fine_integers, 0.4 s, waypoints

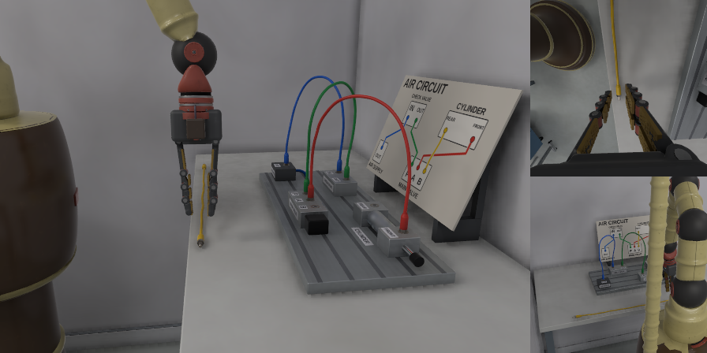R 445 -247 853, -3 -13 -99, 97 -23 0, 28. Camera 322 -1012 1138, 30 91 -29, 95 -32 0
44518,-24690,85281,23904,19007,-1638,2835

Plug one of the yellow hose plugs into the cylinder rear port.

44248,-25650,80600,23640,19193,-1682,2836
